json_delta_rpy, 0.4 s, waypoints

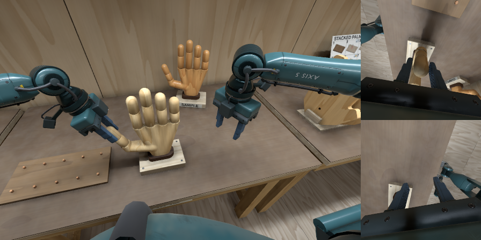R 399 -240 201, 0 0 -100, -91 -42 0, 56. L 480 104 186, -1 -38 -93, 100 -1 -1, 37. Base. Camera 109 -20 556, 70 -17 -69, -24 -97 0

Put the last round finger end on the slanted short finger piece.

{"left": {"position": {"x": 0.4, "y": 1.4, "z": 4.0}, "grip": 0.41}, "base": {"forward": 0.1, "left": 0.2, "turn_left": 0.0}}
